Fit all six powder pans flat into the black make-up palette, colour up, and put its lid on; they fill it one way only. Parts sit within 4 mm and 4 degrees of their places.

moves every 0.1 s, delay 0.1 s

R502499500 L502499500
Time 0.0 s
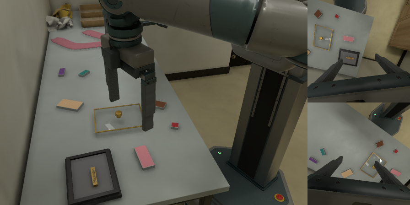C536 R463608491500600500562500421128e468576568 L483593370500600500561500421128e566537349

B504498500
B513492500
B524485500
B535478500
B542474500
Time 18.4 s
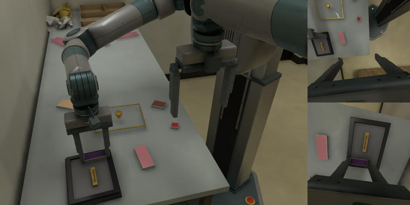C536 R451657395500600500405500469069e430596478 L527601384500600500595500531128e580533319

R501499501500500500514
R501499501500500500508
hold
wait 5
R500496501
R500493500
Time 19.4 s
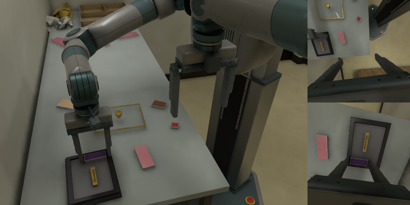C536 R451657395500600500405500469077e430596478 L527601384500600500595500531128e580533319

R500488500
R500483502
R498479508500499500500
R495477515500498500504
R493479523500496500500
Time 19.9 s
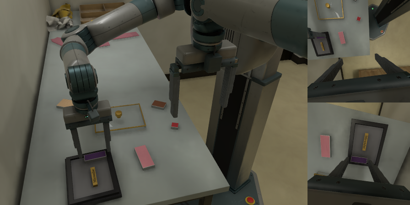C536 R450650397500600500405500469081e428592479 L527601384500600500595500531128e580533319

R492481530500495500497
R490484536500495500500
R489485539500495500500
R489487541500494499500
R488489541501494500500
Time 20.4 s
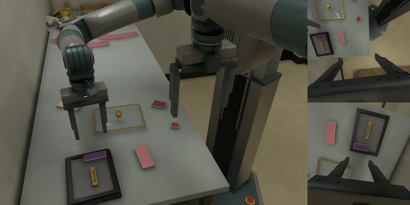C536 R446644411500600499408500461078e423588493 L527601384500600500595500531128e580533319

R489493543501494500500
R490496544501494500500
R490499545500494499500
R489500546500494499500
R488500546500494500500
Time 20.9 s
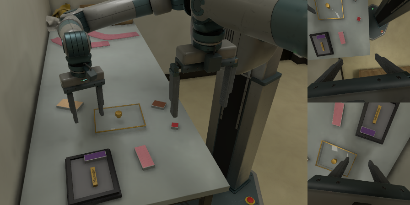C536 R440642430500600499412500453078e420586512 L527601384500600500595500531128e580533319

R487500545501494500500
R488500544501494500500
R489500543501494500500
R489500543500494500500
R489500543500494500500
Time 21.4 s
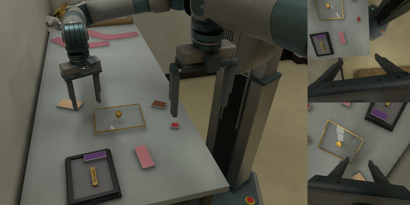C536 R435642449500600500417500445078e420584533 L526601384500600500595500531128e580533319

R489500544500494500500
R490500544501493500500
R490500544501493500500
R490499544500494500500
R490499544500494500500
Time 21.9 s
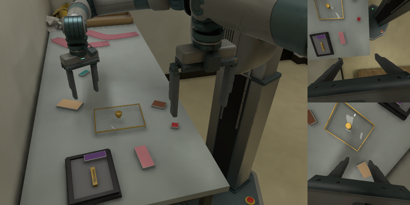C536 R430643468500600500423500437078e425580553 L526601384500600500595500531128e580533319

R491499543500494500500
R490500543501494500500
R489500544501494500500
R488500545500494500500
R488500546500494500500
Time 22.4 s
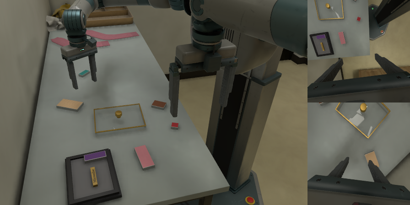C536 R425643487500600500429500430078e433574572 L526601384500600500595500531128e580533319

R488500546500494500500
R489500545500494500500
R489499544500494500500
R489499543500494500500
R489499544501493500500
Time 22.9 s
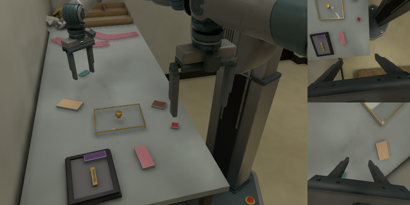C536 R419643507501600499436500423078e443567588 L526601385500600500595500531128e580533319

R490499545501493500500
R490499544500494500500
R490501543500494500500
R490507540500495501500
R490514537500495501500
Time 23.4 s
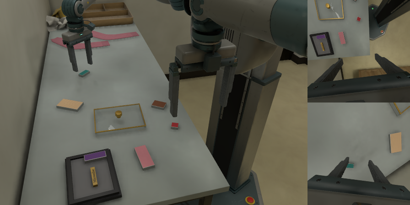C536 R414644526501600500443500418078e454559598 L526601385500600500595500531128e580533319

R492519533500495500500
R492521529500495500500
R493519524
R495516520501497501500
R497511514
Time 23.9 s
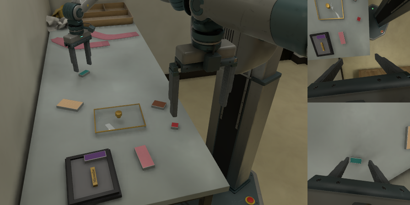C536 R410653538501600500449500414078e458556602 L526601385500600500595500531128e580533319

R499507509
R500503505
hold
hold
hold
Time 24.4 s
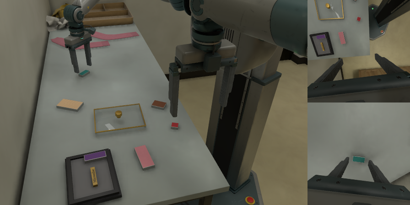C536 R410655540500600500449500414078e458555602 L526601385500600500595500531128e580533319

hold
hold
R502498499
hold
R502498499
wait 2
R501501500500499500503
R501503501500499500495
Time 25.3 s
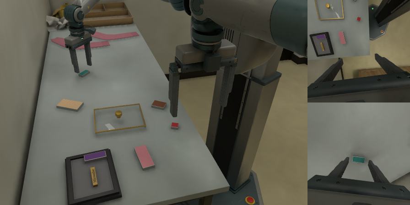C536 R410655540500600500449500414079e458555602 L526601385500600500595500531128e580533319

R501508500500499500495
R501512500500500500495
R501514499500500500495
R501513498
R501510499500500500495
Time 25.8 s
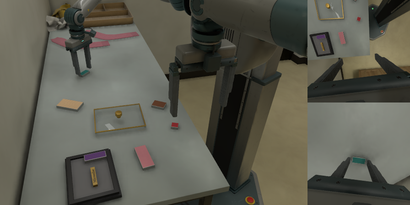C536 R410660540501600500450500413071e457557601 L526601385500600500595500531128e580533319

R501507500
hold
hold
R501499500
R501499500500500500495
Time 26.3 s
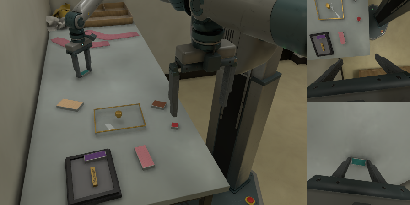C536 R410662540501600500450501413066e456558600 L526601385500600500595500531128e580533319

hold
R501499500500500500495
hold
R502499500500500501495
hold
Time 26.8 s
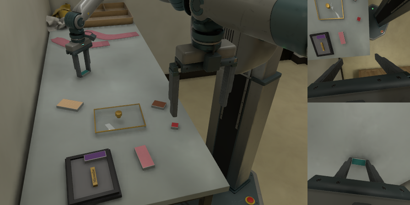C536 R410663540501600500450501413055e456558600 L526601385500600500595500531128e580533319

hold
R501499500
R501499500500500500495
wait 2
R501495500
R502491499
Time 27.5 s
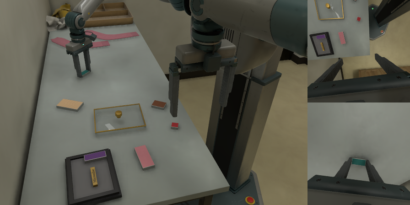C536 R410662540500600500450500413055e456558600 L526601385500600500595500531128e580533319

R503483497
R504476495500501500500
R504469491500502500500
R505466485500503500500
R508471474500503500500
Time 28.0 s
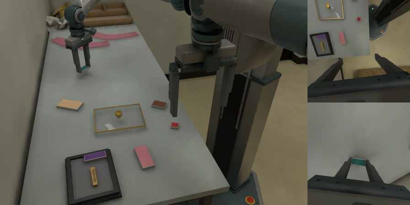C536 R411652537500600500448500414055e458555602 L526601385500600500595500531128e580533319

R510479462500504500500
R512487452500505499500
R513491447500506499500
R515493445500507500500
R516493445500507500500e469522468
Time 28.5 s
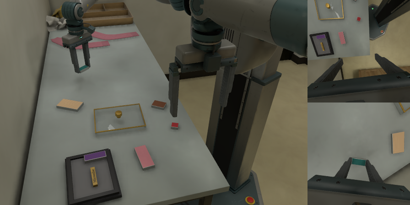C536 R416646518501600500442501419055e449563594 L526601384500600500595500531128e580533319

R516493445499506500500
R514494445499506500500
R514496446500506500500
R514496446500506500500e469520455
R514495446500506500500
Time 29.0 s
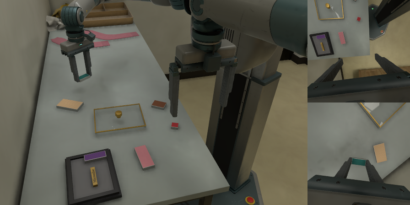C536 R422645494501600500434501425055e436572577 L526601385500600500595500531128e580533319

R513494446500506500500
R514494447499507500500
R515496448499507500500
R514495449499507501500
R513495448500506501500
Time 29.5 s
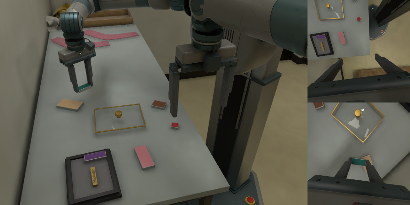C536 R427643471501600500427500432055e425579556 L526601384500600500595500531128e580533319

R512496448500506501500
R512497448500506500500
R513499449499506500500
R515500450499506500500
R517500449500506500500
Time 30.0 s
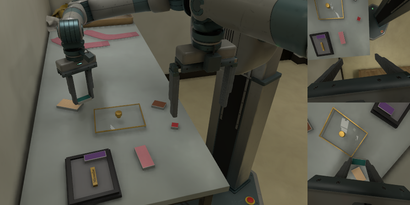C536 R432642448501600500421500439055e420584532 L526601384500600500595500531128e580533319

R518499446500506500500
R518498445500506501500
R518498445499506501500
R519499446499506501500
R519500447499507500500
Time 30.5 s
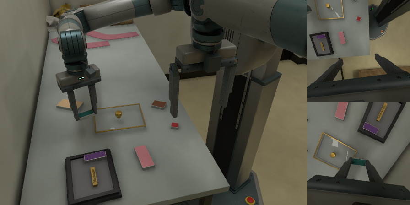C536 R440642424500600500416500446055e420587506 L526601384500600500595500531128e580533319

R519500448499507500500
R518499448499506500500
R519499449499506501500
R521500450499506501500
R522501451499506501500
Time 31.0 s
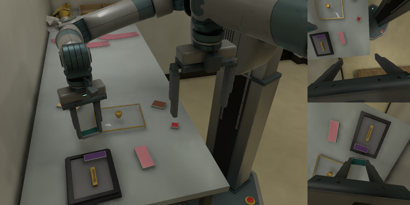C536 R448642402500600500411500455055e426588483 L527601384500600500595500531128e580533319

R521502450499506500500
R518502449499506500500
R517502448499506500500
R517502448499506500500
R517503451499506501500
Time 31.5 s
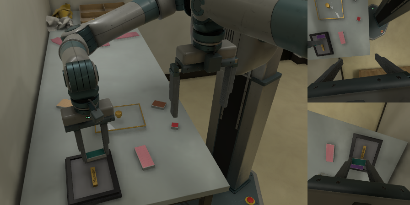C536 R456644379501600500407501464055e436587461 L527601384500600500595500531128e580533319

R515508459499505501500
R512514469499504501500
R508520481
R505522491
R502518497
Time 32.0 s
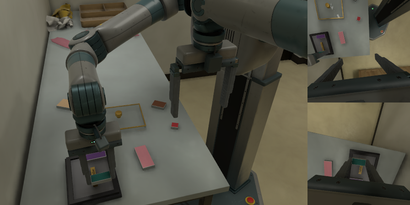C536 R461651366500600500405500469055e445589449 L527601384500600500595500531128e580533319

R502512500
R501506500
hold
hold
hold
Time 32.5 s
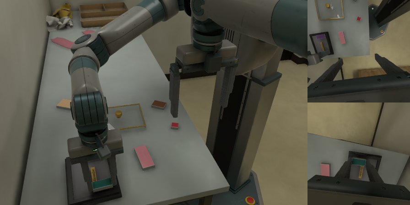C536 R461654365500600500405500469055e446590449 L527601384500600500595500531128e580533319

hold
hold
R500499503
R499499503
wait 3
R501500502500501500500
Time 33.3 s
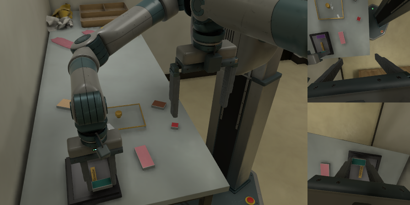C536 R461654365500600500405500469055e445591450 L527601384500600500595500531128e580533319

R501502502
R501503502
R500504501
R500502501
hold
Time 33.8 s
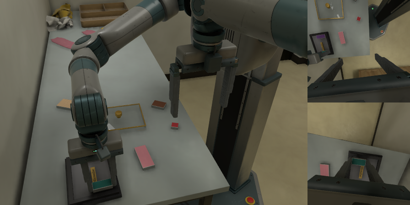C536 R461656366500600500405500469055e446591450 L527601384500600500595500531128e580533319

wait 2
R501500501
R501501501500499500500
R501503501
R501503501
R501503502
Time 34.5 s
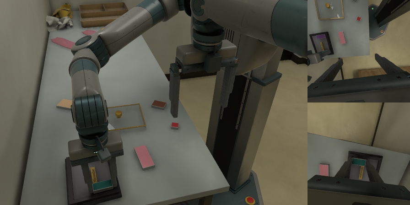C536 R461657366500600500405500469055e446592450 L527601384500600500595500531128e580533319

R502502502
R502501502
R502501502
hold
R500499501
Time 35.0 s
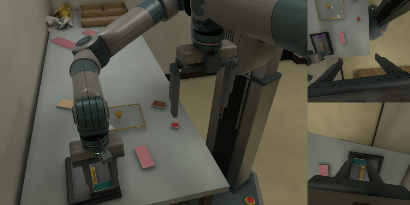C536 R462658366500600500405500468055e446592450 L527601384500600500595500531128e580533319

hold
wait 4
R500499502500500500514
R500499502500500500507
hold
hold
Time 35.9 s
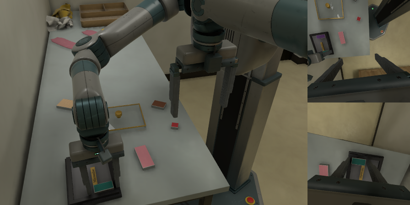C536 R462658366500600500405500468062e446592450 L527601384500600500595500531128e580533319

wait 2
R500497501
R500493501500500500503
R500487501
R499481503500500500503
R497477509500498500500
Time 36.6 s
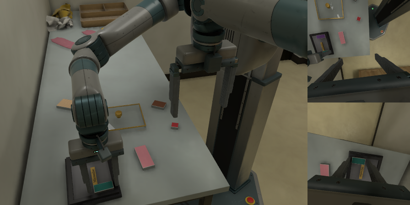C536 R462654366500600500405500469068e445590450 L527601384500600500595500531128e580533319

R494475516500496500500
R489476525500494500500
R485478532500492500504
R483482538500490500500
R483484540500490499500
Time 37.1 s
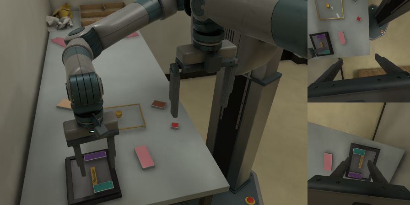C536 R457645376500600500409500460072e437586459 L527601384500600500595500531128e580533319

R481488541500489499500
R480492541501489500500
R479497543501489500500
R480500544501489500505
R480501546500489499500
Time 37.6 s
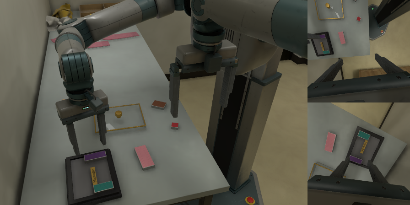C536 R448642394500600500416500445077e427585476 L527601384500600500595500531128e580533319

R481502546500489499497
R481501546500489500500
R481501546501488500500
R480500545501488500500
R478500544501489500500
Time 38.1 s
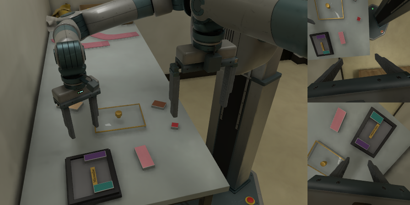C536 R439643413500600500427500431074e421585496 L527601384500600500595500531128e580533319

R477500543500489500500
R477500543500489500500
R478500544501489500505
R480500544501489500503
R480500544501489500500
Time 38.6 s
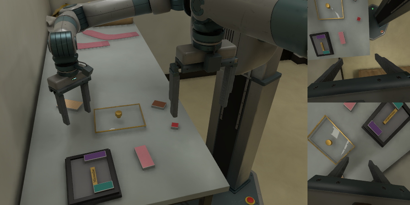C536 R429643432500600500440500420077e419583516 L527601384500600500595500531128e580533319

R480500545500488500500
R478499546500488500500
R477498546500489500500
R477498545500489500500
R478500544500489500504
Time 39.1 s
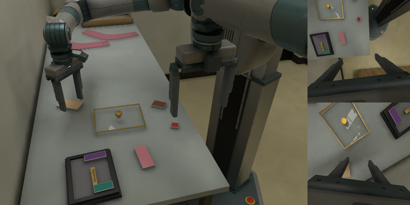C536 R419643451500600499455500411077e420580537 L526601384500600500595500531128e580533319

R480504541501489500500
R483509538501490500497
R486517533501492500500
R489523528500493500500
R492525523500494500500
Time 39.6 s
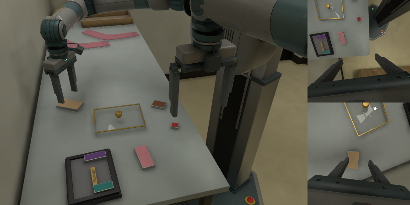C536 R412648467501600500468500405078e424579551 L526601384500600500595500531128e580533319

R494522518500495500500
R496517513
R498511508500498501500
R500505504
R501501502
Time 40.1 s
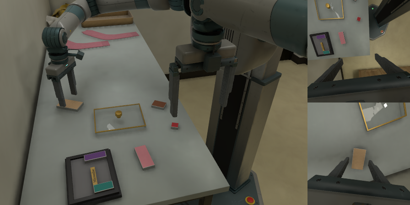C536 R410656473500600500473500404078e426581556 L526601384500600500595500531128e580533319

R501499501500500500500
hold
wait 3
R502499499
hold
R502499499
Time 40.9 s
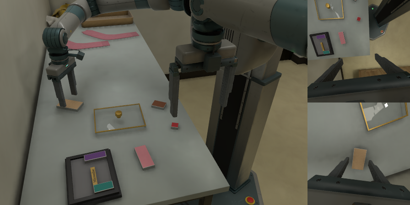C536 R410656473500600500473500404078e426581556 L526601384500600500595500531128e580533319

hold
hold
R501500500500500500503
R501503500500500500494
R501508499500500500494
R501511499500500500494
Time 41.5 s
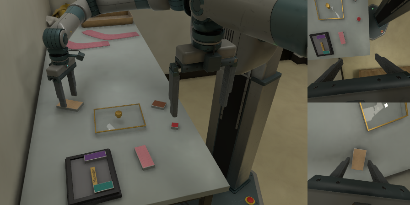C536 R410657472501600500473500404073e426581556 L526601384500600500595500531128e580533319

R500512499
R500512500500500500494
R500509500
R501505500
hold
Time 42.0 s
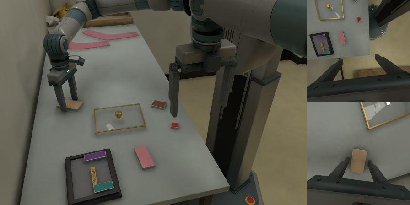C536 R409662472501600500473500404069e426583555 L526601384500600500595500531128e580533319

R501500500500500501495
R501499500
R501499500500500500494
hold
R501499500500500500494
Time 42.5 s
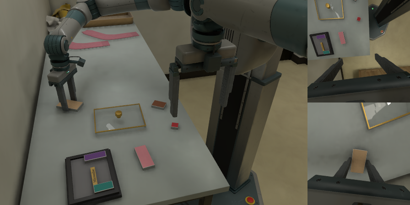C536 R409662472501600500473500404058e426584555 L526601384500600500595500531128e580533319

hold
R501499500500500500494
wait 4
R502496500
R502492500
R501486500
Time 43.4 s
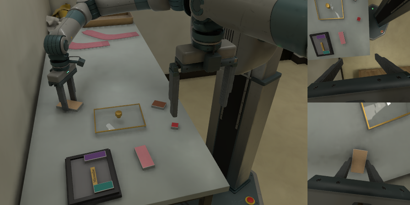C536 R410662472501600500473500404055e426583555 L526601384500600500595500531128e580533319

R501480499500501501500
R502474497
R503471493500502500500
R506473485500504500500
R509478476500507500500
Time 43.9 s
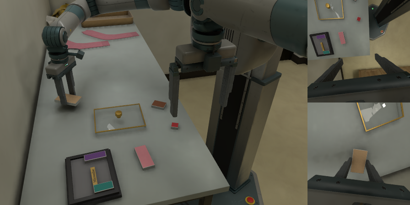C536 R410652470500600500471500404055e425580554 L526601385500600500595500531128e580533319

R512485468500509500500
R513489464500510500500
R515493462500511500500
R516495462500511500500
R516494461500511500500
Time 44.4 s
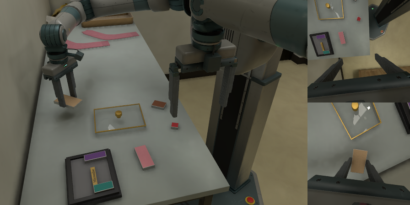C536 R416647455500600500456500410055e421582539 L526601384500600500595500531128e580533319

R516492460500511500500
R516491459500511500500e494501458
R516491459499511500500
R514492460499511501500
R513492460499511501500
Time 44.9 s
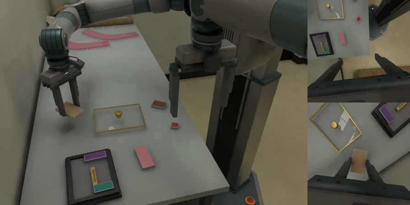C536 R422644437501600500442500419055e419583522 L526601384500600500595500531128e580533319

R514493460500511500500
R515494460500511500500
R516496460500511500500
R516498460499511501500
R515500459499511501500
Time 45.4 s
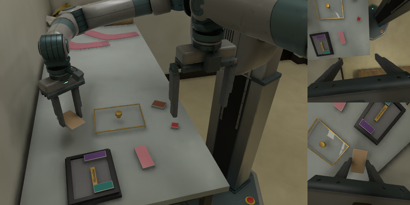C536 R428643419500600500429501430055e420584503 L526601384500600500595500531128e580533319

R514500459499511500500
R515501459500511500500
R515501460500511500500
R516501461499511501500
R515501462499512501500
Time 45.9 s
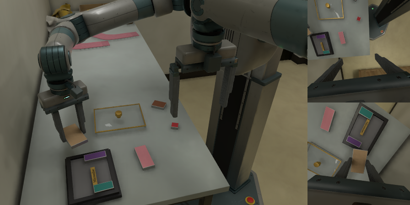C536 R434644401500600500418501443055e424585485 L527601384500600500595500531128e580533319

R516501462499512500500
R516501462499511500500
R515500462499511500500
R513500462500511501500
R513501461500511501500
